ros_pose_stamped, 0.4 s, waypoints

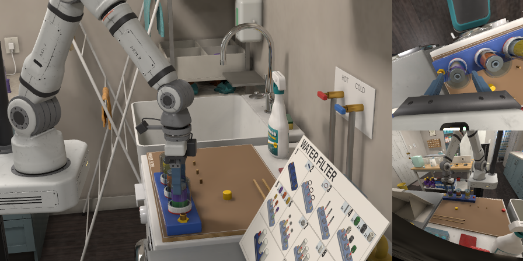R 451 -233 115, 0 0 -100, 15 99 0, 67. Base. Camera 450 -1549 708, 3 94 -33, 100 -5 -3
pose: {position: {x: 0.4510, y: -0.2325, z: 0.1149}, orientation: {x: -0.075, y: -0.997, z: 0.000, w: 0.000}}
gripper: {position: 0.0673}
base: {forward: 0.0000, left: 0.0000, turn_left: 0.000}

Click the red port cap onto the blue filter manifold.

pose: {position: {x: 0.4523, y: -0.2209, z: 0.1641}, orientation: {x: -0.052, y: -0.999, z: 0.000, w: 0.000}}
gripper: {position: 0.0353}
base: {forward: 0.0001, left: 0.0000, turn_left: 0.000}
